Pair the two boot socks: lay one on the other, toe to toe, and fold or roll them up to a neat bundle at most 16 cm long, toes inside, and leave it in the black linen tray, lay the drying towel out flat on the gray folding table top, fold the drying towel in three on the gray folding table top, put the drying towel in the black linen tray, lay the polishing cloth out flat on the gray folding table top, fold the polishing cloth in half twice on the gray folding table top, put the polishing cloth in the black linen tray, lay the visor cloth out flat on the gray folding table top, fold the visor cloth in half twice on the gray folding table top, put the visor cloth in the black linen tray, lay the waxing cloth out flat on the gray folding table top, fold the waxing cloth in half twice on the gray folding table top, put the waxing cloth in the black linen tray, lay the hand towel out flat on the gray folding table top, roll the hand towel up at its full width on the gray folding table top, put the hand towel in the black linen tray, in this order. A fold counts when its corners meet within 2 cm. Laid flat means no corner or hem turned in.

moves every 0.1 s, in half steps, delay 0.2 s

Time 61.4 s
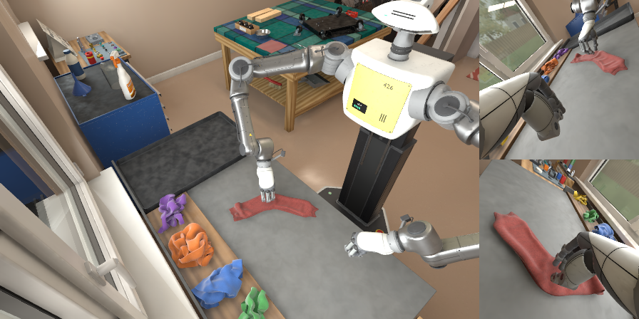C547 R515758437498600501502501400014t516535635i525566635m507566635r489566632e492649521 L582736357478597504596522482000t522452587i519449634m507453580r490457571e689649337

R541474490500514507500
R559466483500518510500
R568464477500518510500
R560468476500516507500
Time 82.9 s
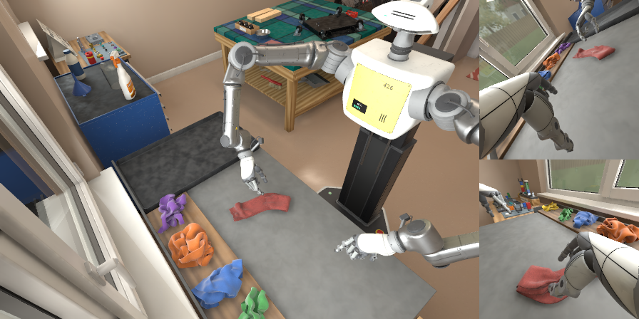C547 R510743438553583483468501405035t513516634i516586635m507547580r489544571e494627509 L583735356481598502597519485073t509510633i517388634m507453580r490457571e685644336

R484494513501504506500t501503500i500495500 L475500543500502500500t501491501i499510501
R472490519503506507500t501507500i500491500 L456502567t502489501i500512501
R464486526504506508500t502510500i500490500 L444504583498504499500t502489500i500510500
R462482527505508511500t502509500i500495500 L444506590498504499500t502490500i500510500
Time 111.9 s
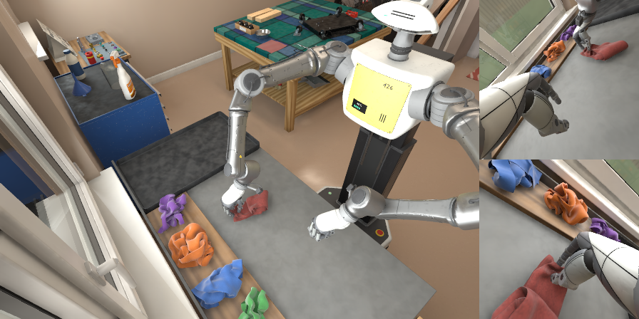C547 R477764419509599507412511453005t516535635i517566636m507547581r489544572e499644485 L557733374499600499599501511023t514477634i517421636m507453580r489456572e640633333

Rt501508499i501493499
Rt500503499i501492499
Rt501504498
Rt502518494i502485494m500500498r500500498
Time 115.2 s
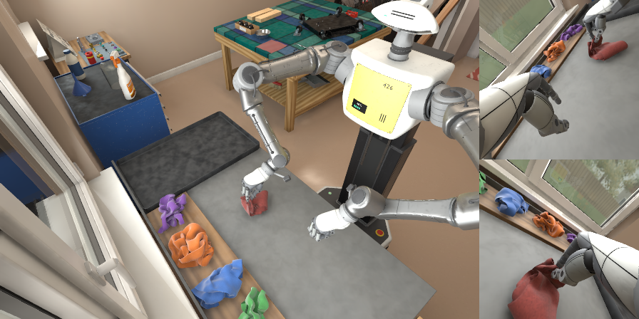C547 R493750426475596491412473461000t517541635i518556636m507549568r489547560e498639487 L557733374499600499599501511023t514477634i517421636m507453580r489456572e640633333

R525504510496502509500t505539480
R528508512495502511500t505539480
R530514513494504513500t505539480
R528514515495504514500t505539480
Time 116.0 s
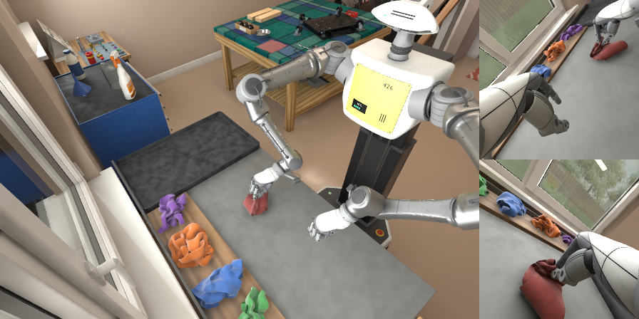C547 R501753430462592487415460465000t517542635i518556636m507549568r489547560e501648482 L557733374499600499599501511023t514477634i517421636m507453580r489456572e640633333

R518520510498502506500t505539480e516528477
R511516508498502506500t505539480
R507508505t505539480e510508482
Rt505539480i508462478
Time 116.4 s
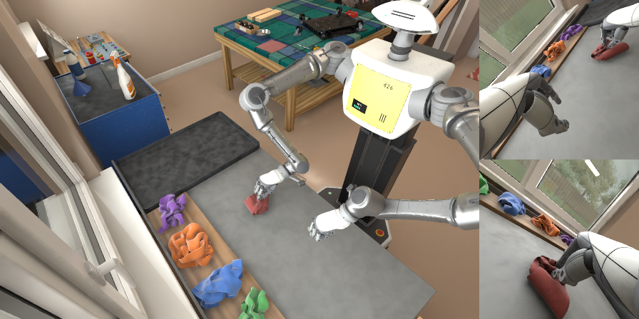C547 R505757431457589486417455468000t517542635i518556636m507549568r489547560e504655478 L557733374499600499599501511023t514477634i517421636m507453580r489456572e640633333

Rt505539480
Rt505539480
Rt505538480
Rt505538480
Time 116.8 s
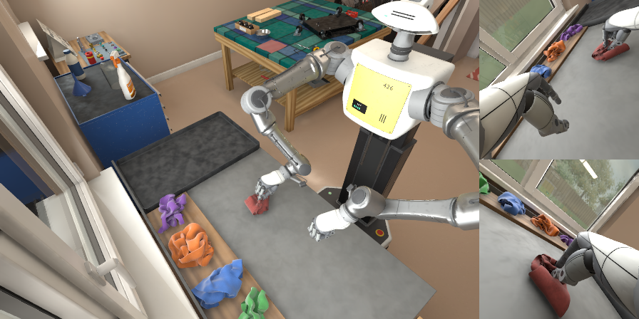C547 R505758432456589486417454468000t517542635i518557636m507549568r489547560e505656476 L557733374499600499599501511023t514477634i517421636m507453580r489456572e640633333

R503500502t503528487i505473486m500499502r500499502
R507502505t499503497i500500498m500498507r500499505
R507502505t497484500i498519500m500499508r500496508
R507500505t497479500i498523500m500500507r500499507e508496486
R507500505t496478500i498523499m500500503r500499506e511492478
R507500505t497483500i499512499m500500502r500500504e511494481
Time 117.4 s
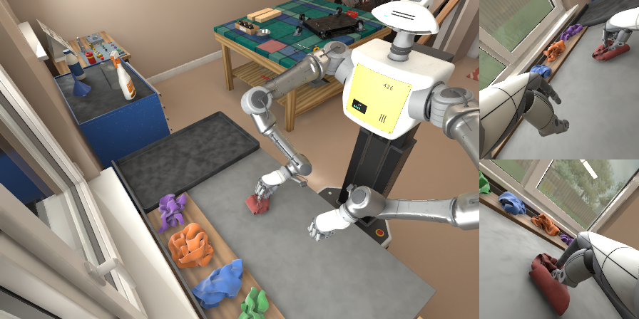C547 R506759432456589486417454468000t517541633i518561635m507547574r489545565e505657476 L557733374499600499599501511023t514477634i517421636m507453580r489456572e640633333

R507502505t498487500i500501500m500500502
R504502505t498489500i500497501m500500503
Rt500503500i501497500
R502502504t501514499i501491498m500500499r500500497
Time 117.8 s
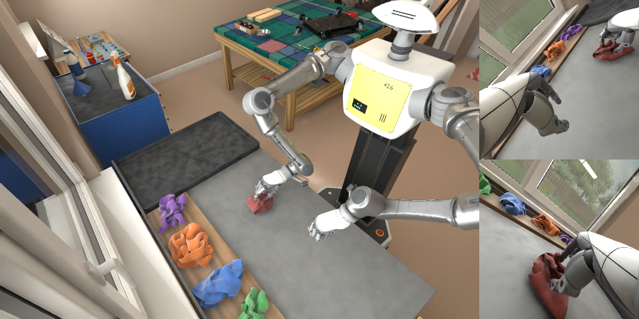C547 R507759432456588485417453468026t514522633i516582635m507547578r489544571e507655472 L557733374499600499599501511023t514477634i517421636m507453580r489456572e640632333

Rt502521497i502485496m500500496
R500500503t501518497i501486497r500500497
Rt500508499i501494499m500500497r500500497
Rt499500501i500501501m500500497r500500497
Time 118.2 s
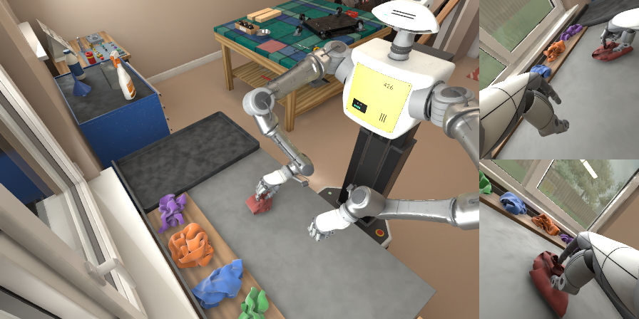C547 R508759433456589486417454468009t516534632i517572634m507547578r489544569e507655472 L557733374499600499599501511023t514477634i517421636m507453580r489456572e640633333

Rt498496502i499504502m500500497r500500497
Rt499496502i499504502m500500497r500501497
Rt499496502i499503501m500501497
R502496504m500501499
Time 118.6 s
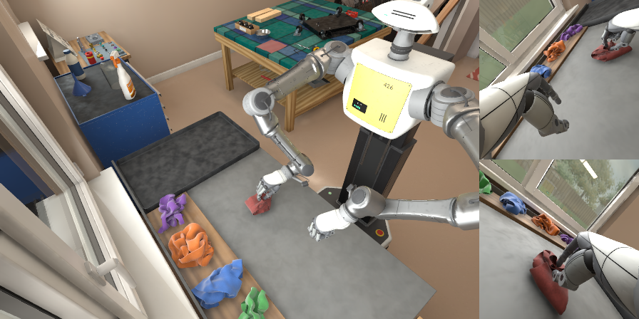C547 R508759433456589486417454468000t517541632i518568633m507547574r489544566e507655472 L557733374499600499599501511023t514477634i517421636m507453580r489456572e640633333

R507488505m500500502r500500501
R510478507501500498500i500501501m500499504r500500503
R511470508501500496500t500498501i500501501r500499503
R510464507500498493500m499500503r500499503
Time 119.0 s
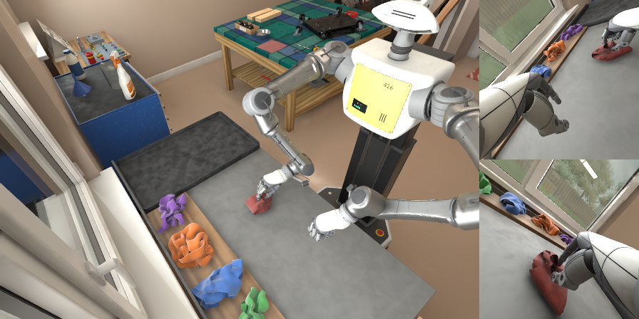C547 R508758433456589486417454468005t517538633i517571634m507548572r489545564e507655472 L557733374499600499599501511023t514477634i517421636m507453580r489456572e640633333

R504464508500492486500m499500503
R495466511499486480500t499492500i500501500r500500504
R500502503499502502500t498489500i499504500m500500502r500500504
Rt498488500i499506500m500500502
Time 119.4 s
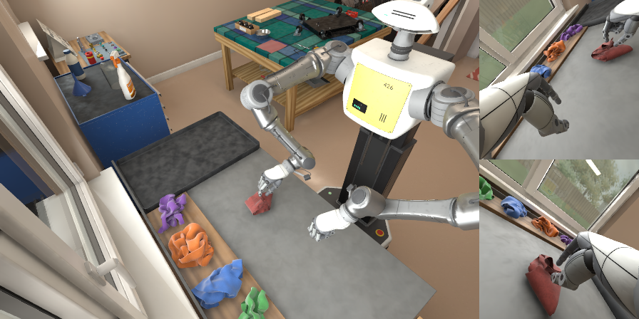C547 R510752434462591485415459466007t516536634i517572636m507547576r489544568e505647474 L557733374499600499599501511023t514477634i517421636m507453580r489456572e640633333

Rm500500503
Ri500503500
hold
hold
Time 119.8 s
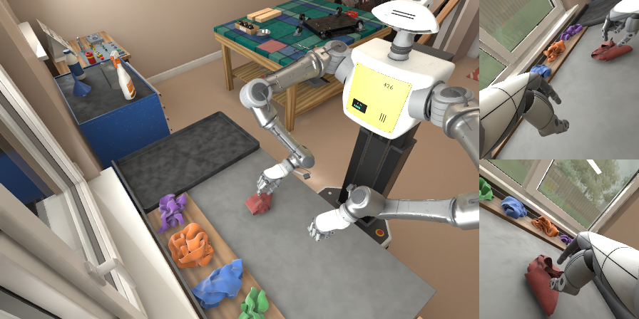C547 R510752434461591485415458467022t514524634i516578636m507547579r489544572e505648474 L557733374499600499599501511023t514477634i517421636m507453580r489456572e640633333

R498486503500498493500t500498500i500501500
R492470501500498486500t499495500i500505500
R485458504499498477500t499492500i500508500
R481456506498498472500t499490500i500510500
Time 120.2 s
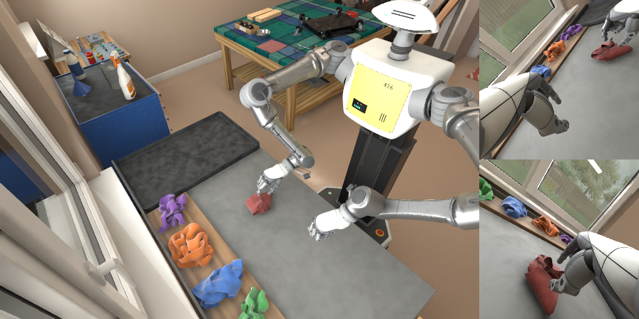C547 R510751434463592485415460466024t514523634i516579636m507547580r489544572e504646475 L557733374499600499599501511023t514477634i517421636m507453580r489456572e640633333

R478462504496500468500t498489500i500511500
R475472504497504466500t498489500i500511500
R472482505497506466500t498489500i500511500
R472486502497508469500t498489500i500511500
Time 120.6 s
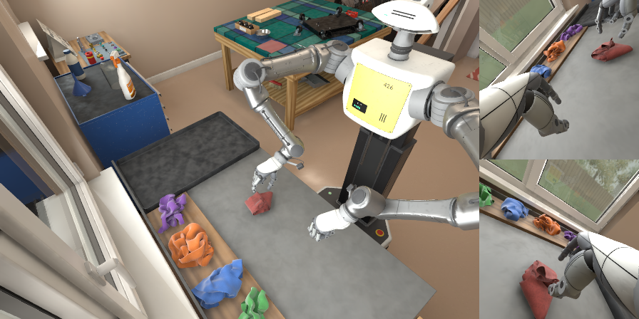C547 R507743434480597484409476466040t512512634i516590636m507547580r489544572e499632486 L557733374499600499599501511023t514477634i517421636m507453580r489456572e640633333

R474490502497508476500t498489500i500511500
R482494502498506482500t498489499i500510499
R490498503498502489500i500507498
Rt499496499
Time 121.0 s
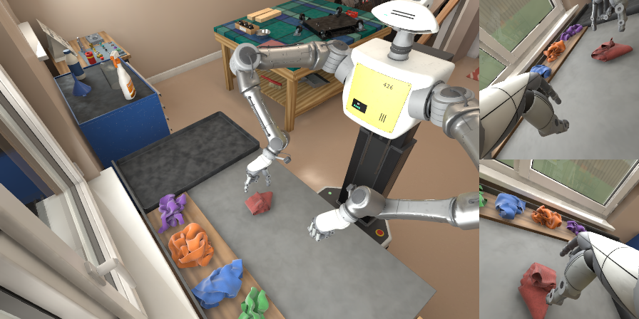C547 R502740434501599483404496471062t510498634i516605636m507547580r489544572e497624497 L557733374499600499599501511023t514477634i517421636m507453580r489456572e640633333

hold
hold
hold
Ri501505499m500500504
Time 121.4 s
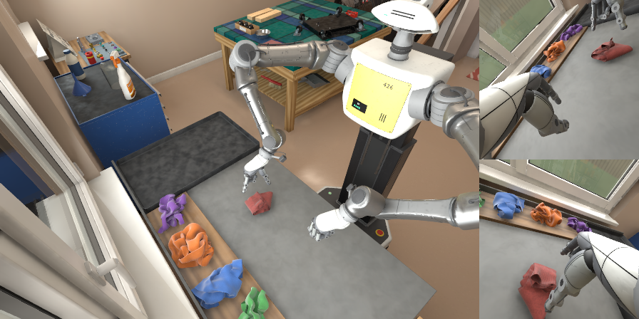C547 R501740434505598482404500472071t509490633i516608636m507547580r489544572e496624500 L557733374499600499599501511023t514477634i517421636m507453580r489456572e640633333

Ri504505499m499503522r500498514
Ri507504499m498526545r499508540
Ri507501500m500551547r497548557
Rm501560531r499567544
Rm502542510r501557519
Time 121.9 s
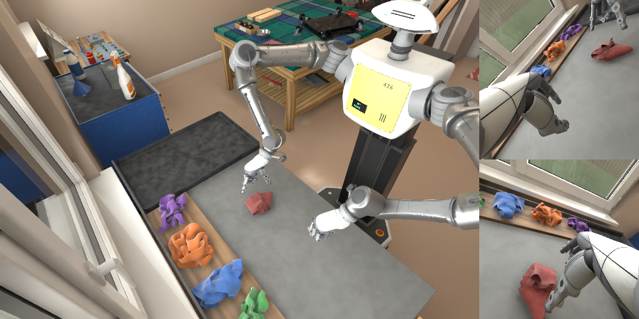C547 R501740434505598482404500472075t509490633i520612635m506550605r489541588e496624500 L557733374499600499599501511023t514477634i517421636m507453580r489456572e640633333

Rm501520501r502524501
Rr501511498
R502500501t501504501i500502500m500498500r500502499
R507506497503498502500t501507501i500498500m500493500r500498499
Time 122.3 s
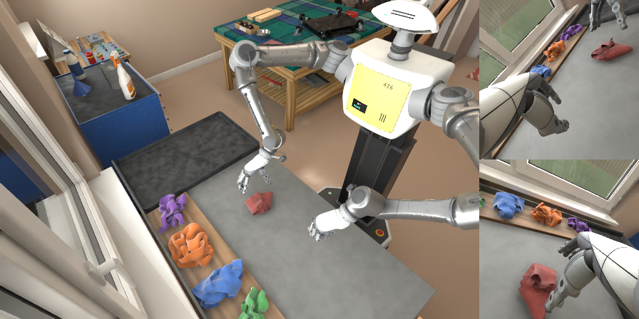C547 R501740434505598482404500472103t509490633i524609636m507610635r489608633e496624500 L557733374499600499599501511023t514477634i517421636m507453580r489456572e640633333

R512516494508496503500t502510501i500494500m500490500r500492500
R520526489510494502500t502510500i500491500m500489500r500490500
R522534486514492505500t502509500i501490500m500489500r500489500
R521534488515490506500t501509500i501490500m500489500r500489500
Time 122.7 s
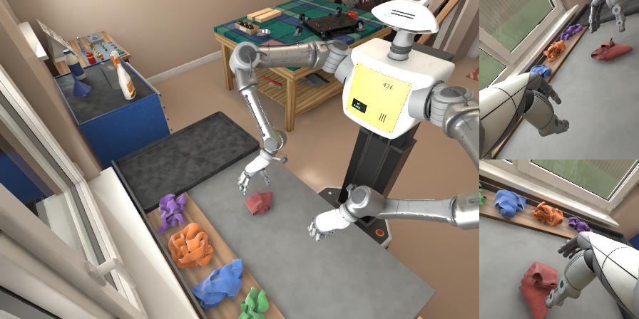C547 R502742434504599485404500471092t510497634i524607636m507605635r489606631e497625497 L557733374499600499599501511023t514477634i517421636m507453580r489456572e640633333

R517530490515490506500t502509500i500490500m500489500r500489500
R509528494512494504500t502510500i500490500m500489500r500489500e513516460
R503526500506498502500t502509500i500490500m500495500r500495500
R502522501503500502500t500502500i500496500m500496500r500495500
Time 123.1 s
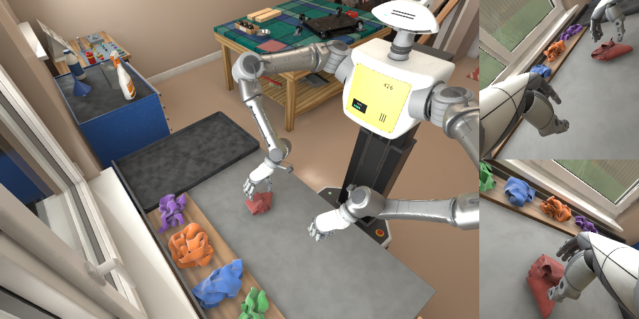C547 R506749431502600496407500465067t512509634i525594636m507591635r489593631e499629487 L557733374499600499599501511023t514477634i517421636m507453580r489456572e640633333

R502520504503500502500t500502500i500496500
R502520504504500501500t500502500
R502518501t501511499i499492499m500497500r500494500
R500512500502500501500t500501500i500499500m500499500r499500500
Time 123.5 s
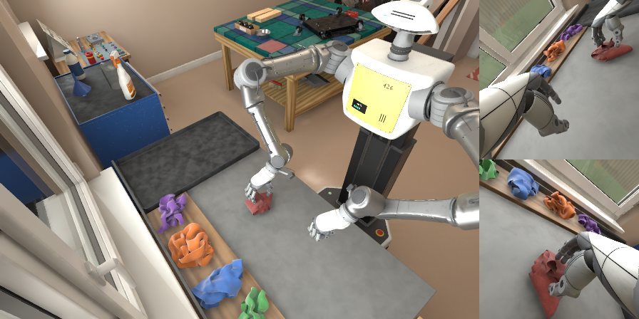C547 R506755431500600500407500464053t513515634i525586636m507584635r489585631e501633483 L557733374499600499599501511023t514477634i517421636m507453580r489456572e640633333

R499508502502500501500t500499500i500501500m500501500r500501500
R500504503502500501500m500501500
Rm500501500
hold
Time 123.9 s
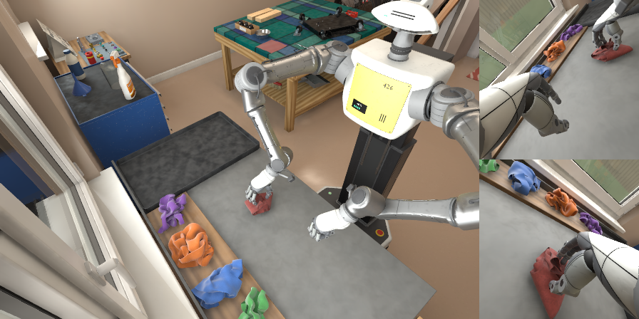C547 R506758431500600502407500464047t513519634i525582636m507583635r488583632e501636481 L557733374499600499599501511023t514477634i517421636m507453580r489456572e640633333

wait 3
R500502503
R500504503
hold
R500502503
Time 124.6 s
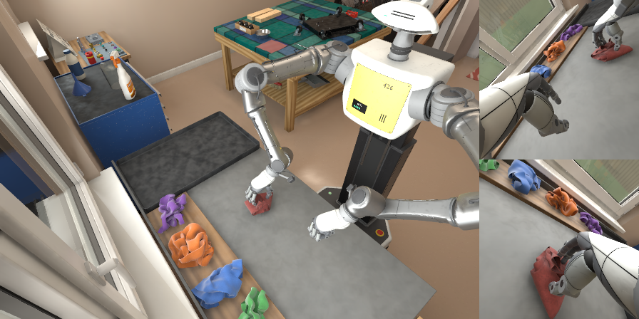C547 R506759431499600502407500464049t513518634i525583636m507584635r489584631e501636481 L557733374499600499599501511023t514477634i517421636m507453580r489456572e640633333

R500504503
R502504501
R502504501
R500502503
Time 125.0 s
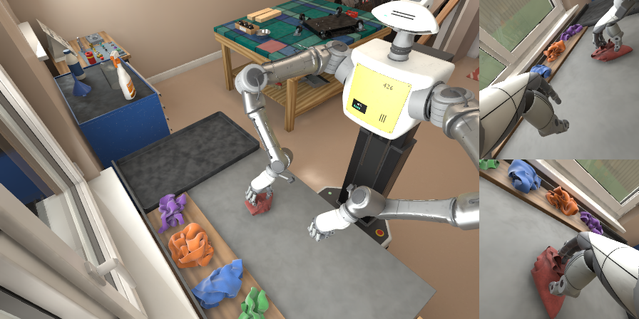C547 R506760431499600502407500464049t513518634i525583636m507584635r489584631e501637481 L557733374499600499599501511023t514477634i517421636m507453580r489456572e640633333

hold
R500500503
R500502503i500501499
hold
hold
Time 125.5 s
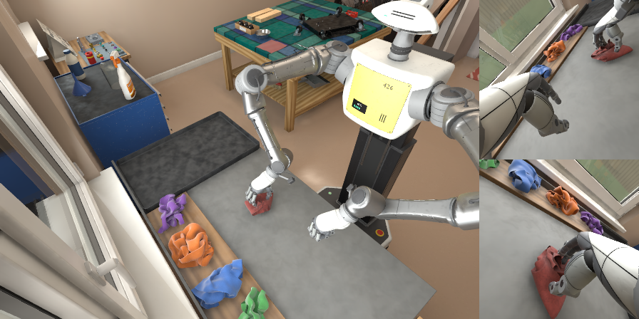C547 R506760431499600502407500464049t513518634i525583636m507584635r489584631e501637481 L557733374499600499599501511023t514477634i517421636m507453580r489456572e640633333

hold
Rt500499500
Ri500500501
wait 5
R500502503
hold
hold
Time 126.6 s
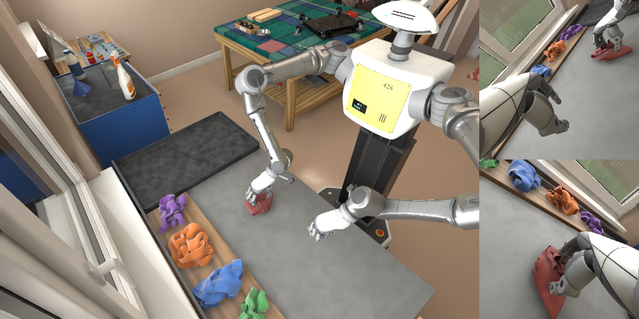C547 R506760431499600502407500464049t513518634i525584636m507584635r489584631e501638480 L557733374499600499599501511023t514477634i517421636m507453580r489456572e640633333

R500502503
Rm500501500
hold
R502502501
hold
hold
Ri500499500
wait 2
Rt500501500i500498500m500499501r500498500
R500502503t501505500i500495500m500496500r500495500
Ri500495500m500495500r500495500
R502502504i500495500m500495500r500495500
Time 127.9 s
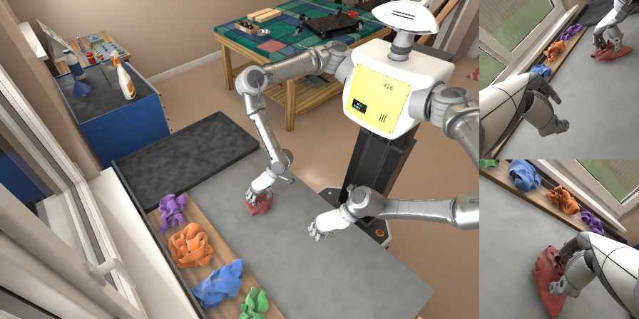C547 R506761431499600502407500464049t513518634i525583636m507584635r489584631e501638480 L557733374499600499599501511023t514477634i517421636m507453580r489456572e640633333

R502502504t501504500i500494500m500495500r500495500
Rt501504500i500494500m500495500r500495500
R500504503t501504500i500494500m500495500r500495500
Rt501505500i500493500m500495500r500494500
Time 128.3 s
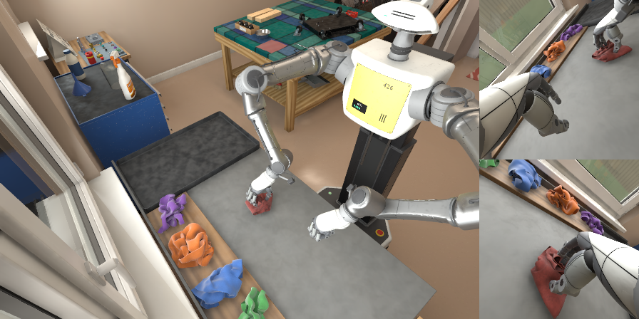C547 R506761431499600502407500464040t514521634i525578636m507579635r489577632e501638480 L557733374499600499599501511023t514477634i517421636m507453580r489456572e640633333

R503502502t501505500i500493500m500495500r500495500
Rt501506500i500492499m500495500r500494500
Rt501506500i500492499m500494500r500494500
R502504504t501507500i500492499m500494500r500494500
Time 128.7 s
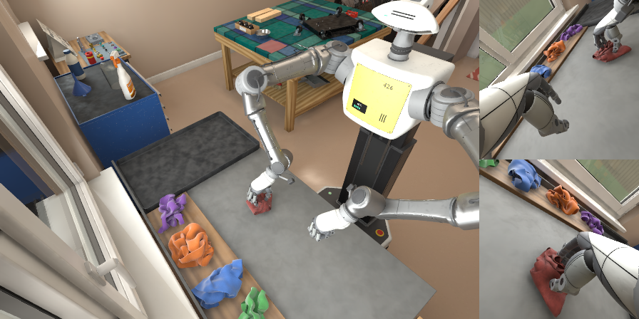C547 R506761431499600502407500464033t514524635i525572636m507574636r489571632e501638480 L557733374499600499599501511023t514477634i517421636m507453580r489456572e640633333

Rt501507500m500494500r500494500
Rt501508499i499493499m500494499r500494500
Rt502509499i499498499m500493499r500494500
Rt501504499m500493499r500494499
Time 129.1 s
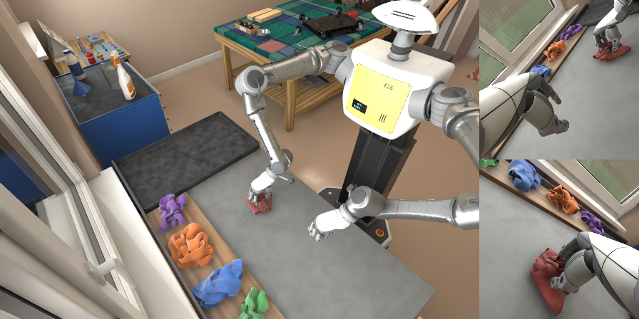C547 R506761431499600502407500464024t515527635i526567636m507569636r489564632e501638480 L557733374499600499599501511023t514477634i517421636m507453580r489456572e640633333

R503502502r500494499
Rt501509498i499496499m500498499r500501500
Rt503524493i498489496m499494497
Rt504536486i498481493m499491495
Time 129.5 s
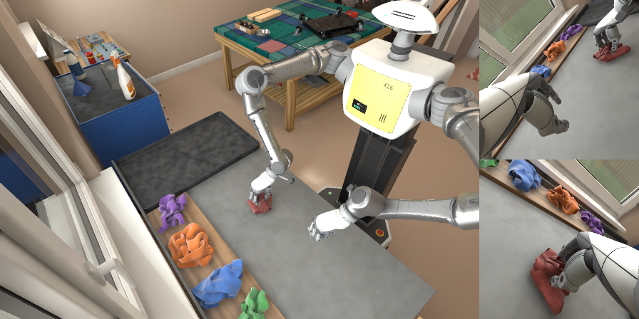C547 R506761431499600502407500464020t515529635i525566636m507564636r489557631e501638480 L557733374499600499599501511023t514477634i517421636m507453580r489456572e640633333

Rt505537483i498480492m499489495
Rt504532484
Rt504532485i496481492r500499500
Rt504532485m500489495r500498499
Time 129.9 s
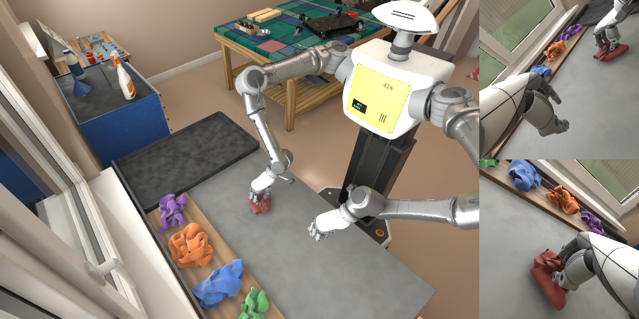C547 R506761431499600502407500464007t517539633i526563635m506563635r489560632e501638480 L557733374499600499599501511023t514477634i517421636m507453580r489456572e640633333

Rt504532485i496480492
Rt504533484m499488495r500498500
Rt504533484i496479491r500498500
Rt504533484m499487495r500497500
Rt504534484
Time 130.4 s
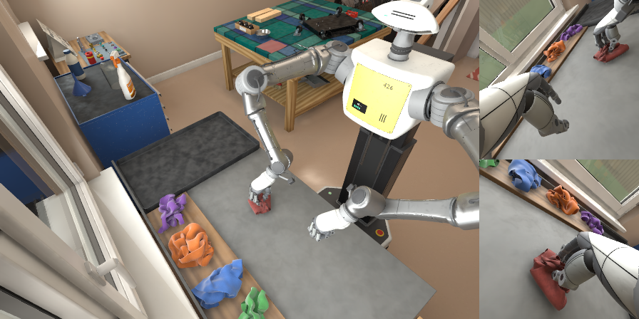C547 R506761431499600502407500464006t517540633i527562635m507563635r489559632e501638480 L557733374499600499599501511023t514477634i517421636m507453580r489456572e640633333

Rt504534484i495479491
Rt504534483
Rt504534483m499487494r500497499
Rt504535483i491482492
Rt504536483i490483493
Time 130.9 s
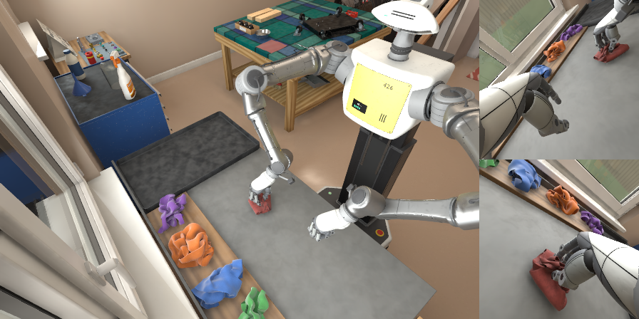C547 R506761431499600502407500464005t517539633i531559634m507562635r489558632e501638480 L557733374499600499599501511023t514477634i517421636m507453580r489456572e640633333

Rt504536483
Rt504536483i492481492m499486495
Rt504536482i494478490m499486494r500497499
R500496503t504536482
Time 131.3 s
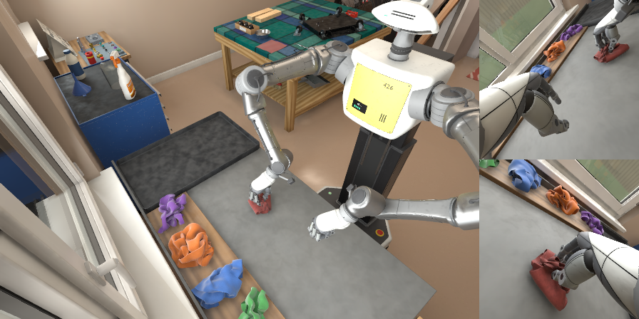C547 R506761431499600502407500464005t517540633i527561636m507562635r489557632e501638480 L557733374499600499599501511023t514477634i517421636m507453580r489456572e640633333

R502486504t505537482m499486494r500497499
R502472504t505537482
R500460503t505537482
R500454503t505537482i496477490m499486493r500497500
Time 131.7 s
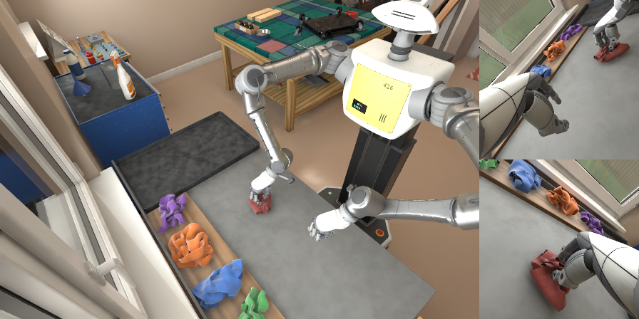C547 R506759431499600502407500463005t517539634i525561636m507561636r489556632e501637481 L557733374499600499599501511023t514477634i517421636m507453580r489456572e640633333

R495454504t505537482
R489456509t505537481
R483458510t505538481i498476489m498486493
R476460513t505538481
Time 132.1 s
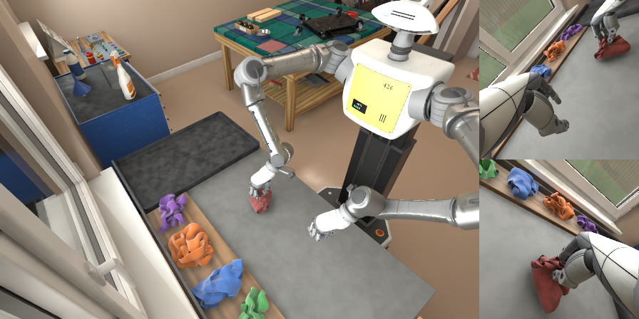C547 R506751431499600502407500464005t517539634i522561636m507560636r489555632e501629483 L557733374499600499599501511023t514477634i517421636m507453580r489456572e640633333

R474460513t505538481
R473466510t505538481r500498499
R479474509t505538481
R488486506t505538481
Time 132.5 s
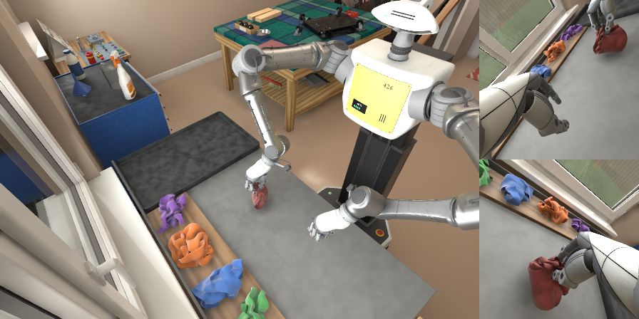C547 R501742433499600502407500464004t517539634i527560636m505560636r489554632e500622489 L557733374499600499599501511023t514477634i517421636m507453580r489456572e640633333

R495494504t505538481
Rt505538481
Rt505538481
Rt505538481
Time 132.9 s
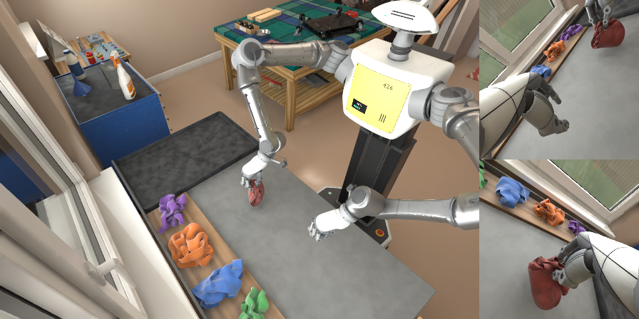C547 R498739434499600502407500464004t517539634i527560636m505560636r489554632e500618491 L557733374499600499599501511023t514477634i517421636m507453580r489456572e640633333

Rt505538481
Rt505538481
Rt505538481
Rt505538481
Rt505538481
Rt505538481
Rt505538481
Rt505538481
Rt505538481
Rt505538481
Rt505538481
Rt505538481
Rt505538481
Rt505538481
Rt505538481
Rt505538481
Rt505538481
Rt505538481
Rt505538481 B501500500
Rt505538481 B508500500
Rt505538481 B520500500
Rt505538481 B531500500
Rt505538481 B536500500
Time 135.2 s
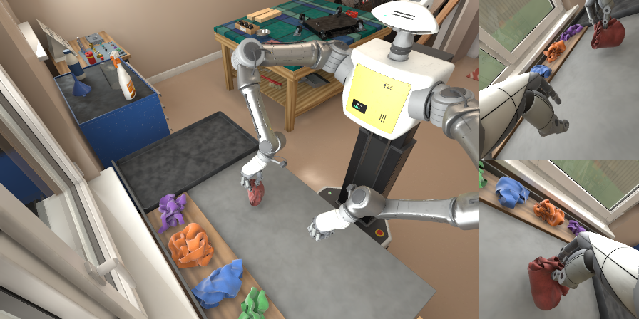C547 R497739434499600502407500464004t517539634i527560636m505560636r489554632e499619491 L556732373499600499599501511023t514477634i517421636m507453580r489456572e639633333

Rt505538481 B536500500
Rt505538481 B530500501
Rt505538481 B518500501
Rt505538481
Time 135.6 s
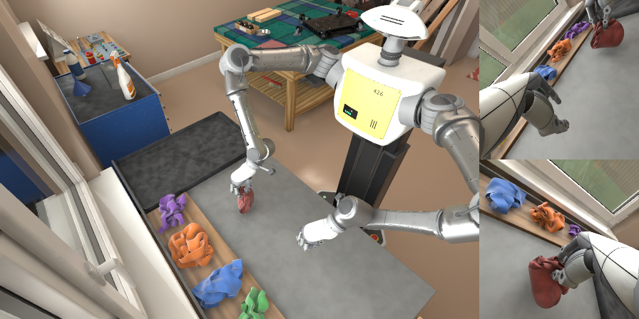C547 R485740425500600503407501464004t517539634i527560636m505560636r489554632e487619482 L543734364499600499599501511023t514477634i517421636m507453580r489456572e628633325

Rt505538481
Rt505538481
Rt505538481
Rt505538481
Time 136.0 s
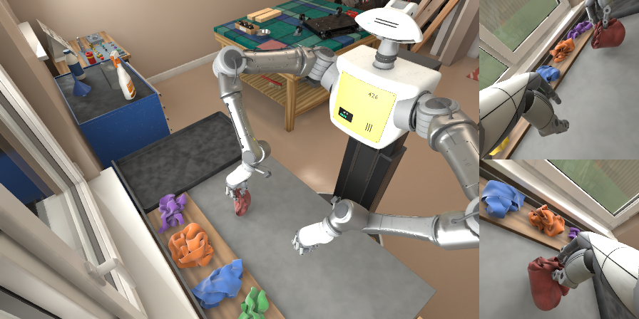C547 R483739423499600502407500464004t517539634i527560636m505560636r489554632e484618480 L541732362499600499599501512023t514477634i517421636m507453580r489456572e625632322

Rt505538481
Rt505538481
Rt505538481
Rt505538481
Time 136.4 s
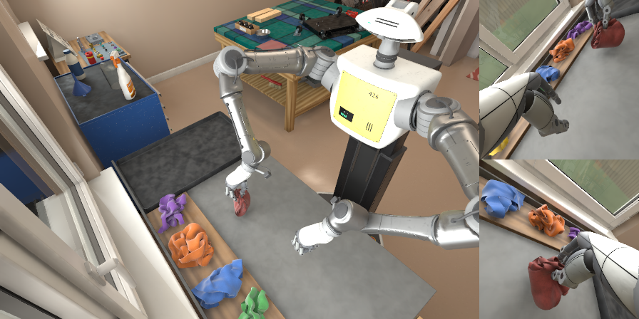C547 R482739422500600503407501464004t517539634i527560636m505560636r489554632e484619480 L541733362499600499599501512023t514477634i517421636m507453580r489456572e624633322

Rt505538481
Rt505538481
Rt505538481
R497496508t505538481
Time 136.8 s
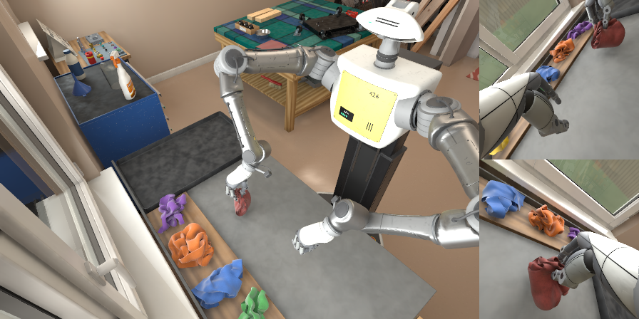C547 R482739423499600502407500464004t517539634i527560636m505560636r489554632e484618480 L541733362499600499599501512023t514477634i517421636m507453580r489456572e625633322

R487488518t505538481
R470480528t505538481
R452472540t505538481
R442468547t505538481
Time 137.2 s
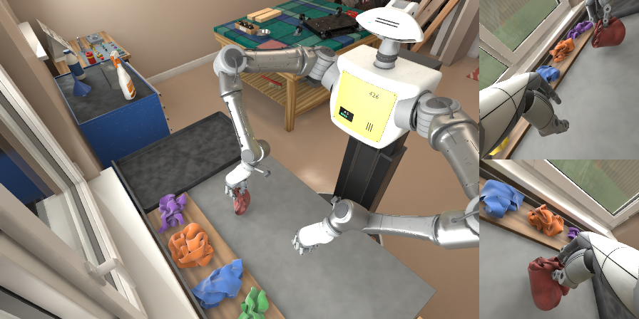C547 R481738424499600503407500464004t517539634i527560636m505560636r489554632e483618481 L541733362499600499599501512023t514477634i517421636m507453580r489456572e625633322

R438468549t505538481e491482572
R437472548t505538481e490494576
R437476548t505538481
R436480546t505538481e493506569
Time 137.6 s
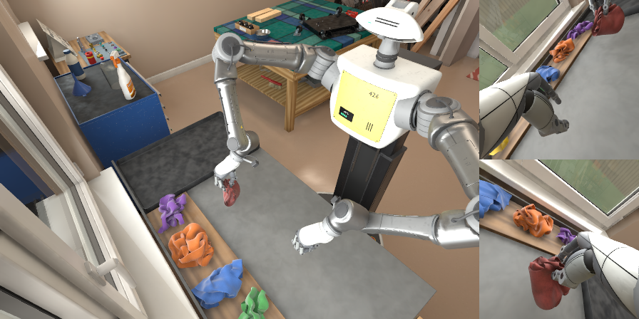C547 R469732432499600502407500463004t517539634i527560636m505560636r489554632e482612494 L541733362499600499599501512023t514477634i517421636m507453580r489456572e625633322

R434486544500502500500t505538481
R433492546t505538481
R432494545499504502500t505538481e497518549
R429496545499506504500t505538481e496528551
